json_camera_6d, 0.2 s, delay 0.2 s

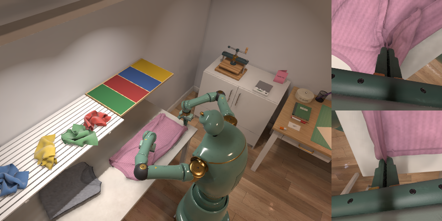R 166 113 1982, 0 74 67, -85 -35 39, 3. L -144 308 1689, -18 64 74, 97 25 2, 2. Base. Camera 2302, 8 -71 -70
{"right": {"position": [0.166, 0.113, 1.982], "rotation": [-0.528, 0.570, -0.629, -0.849, -0.355, 0.391], "gripper": 0.003}, "left": {"position": [-0.144, 0.308, 1.689], "rotation": [0.172, -0.725, 0.667, 0.968, 0.250, 0.022], "gripper": 0.002}, "base": [0.000, 0.000, 0.000]}

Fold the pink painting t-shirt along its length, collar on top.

{"right": {"position": [0.140, 0.100, 1.997], "rotation": [-0.547, 0.559, -0.624, -0.826, -0.480, 0.294], "gripper": 0.005}, "left": {"position": [-0.197, 0.298, 1.707], "rotation": [0.291, -0.710, 0.641, 0.920, 0.391, 0.015], "gripper": 0.000}, "base": [0.000, 0.000, 0.000]}
